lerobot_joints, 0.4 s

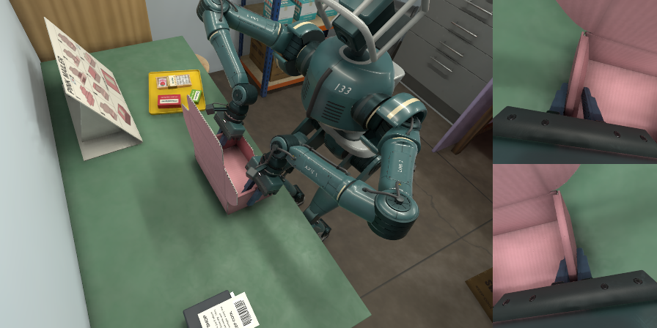R joints 118 32 -123 127 -109 65 -77, 425 -118 27, 44 -3 -90, -7 -100 0, 9. L joints 98 39 -101 123 65 -77 85, 448 107 31, 44 -4 -90, -6 -100 1, 27. Torso joints 256. Base. Camera 767 487 823, -38 -49 -79, -84 54 7
{"right_j1.pos": 117.9, "right_j2.pos": 31.7, "right_j3.pos": -123.3, "right_j4.pos": 126.9, "right_j5.pos": -109.0, "right_j6.pos": 65.2, "right_j7.pos": -77.2, "right_grip.pos": 8, "left_j1.pos": 97.8, "left_j2.pos": 38.6, "left_j3.pos": -101.2, "left_j4.pos": 122.6, "left_j5.pos": 65.5, "left_j6.pos": -77.2, "left_j7.pos": 84.8, "left_grip.pos": 24, "t1.pos": 256.2, "forward.pos": 0.0, "left.pos": 0.0, "turn_left.pos": 0.0}

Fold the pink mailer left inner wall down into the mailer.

{"right_j1.pos": 117.0, "right_j2.pos": 31.4, "right_j3.pos": -123.8, "right_j4.pos": 126.6, "right_j5.pos": -109.9, "right_j6.pos": 64.8, "right_j7.pos": -76.9, "right_grip.pos": 0, "left_j1.pos": 97.9, "left_j2.pos": 39.2, "left_j3.pos": -101.3, "left_j4.pos": 122.5, "left_j5.pos": 66.0, "left_j6.pos": -77.5, "left_j7.pos": 83.6, "left_grip.pos": 14, "t1.pos": 255.6, "forward.pos": 0.0, "left.pos": 0.0, "turn_left.pos": 0.0}
